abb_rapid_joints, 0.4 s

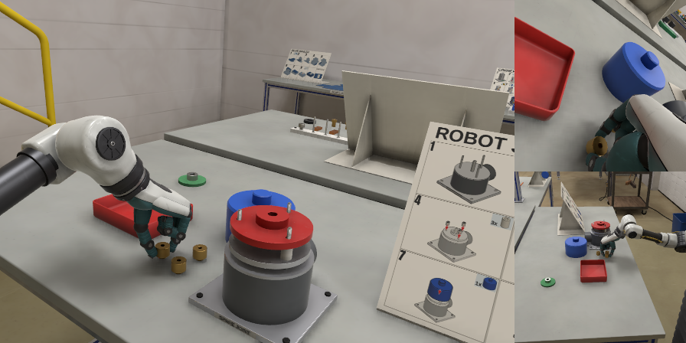R joints 10 38 105 25 -75 24, 488 -430 26, 0 0 -100, 97 -26 0, 8, tips 15 31 124, 15 64 125, 7 45 63, -10 43 56, -22 42 51. Torso joints 335. Base. Camera 79 -900 387, 77 54 -33, 60 -80 8
MoveAbsJ [10.0,38.0,105.0,25.0,-75.3,24.1], vmax, fine, tool0;
g_MoveTo 8.3;
Set_thumb [15.3,31.3,123.8];
Set_index [15.1,64.3,124.8];
Set_middle [6.7,44.8,63.0];
Set_ring [-10.3,43.1,56.1];
Set_little [-21.6,41.6,51.0];
Set_torso [335.2];
Set_base [0.0,0.0,0.0];

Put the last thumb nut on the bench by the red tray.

MoveAbsJ [9.4,37.6,105.2,24.5,-74.9,24.3], vmax, fine, tool0;
g_MoveTo 0.0;
Set_thumb [16.6,45.0,119.8];
Set_index [17.1,52.0,121.1];
Set_ring [-10.5,43.4,55.9];
Set_little [-21.2,41.6,50.9];
